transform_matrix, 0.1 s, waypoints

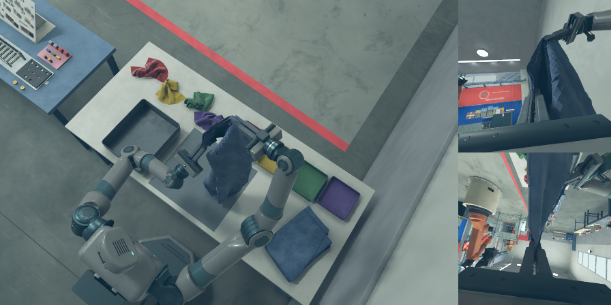R 684 -76 1835, 17 93 -32, -98 17 -3, 5. L 643 24 1571, 78 -16 60, -19 -98 -1, 5. Base. Camera 205 -327 2976, 30 16 -94, 59 -80 5
right matrix: -0.028 -0.984 0.173 0.684 -0.316 0.173 0.933 -0.076 -0.949 -0.029 -0.315 1.835; gripper: 0.005
left matrix: -0.591 -0.185 0.785 0.643 0.100 -0.983 -0.157 0.024 0.800 -0.014 0.599 1.571; gripper: 0.005
base: 0.000 0.000 0.000

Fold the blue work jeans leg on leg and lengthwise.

right matrix: -0.026 -0.983 0.183 0.677 -0.321 0.182 0.930 -0.081 -0.947 -0.035 -0.320 1.837; gripper: 0.007
left matrix: -0.569 -0.311 0.762 0.641 0.171 -0.950 -0.260 0.034 0.805 -0.018 0.593 1.581; gripper: 0.007
base: 0.000 -0.001 0.000
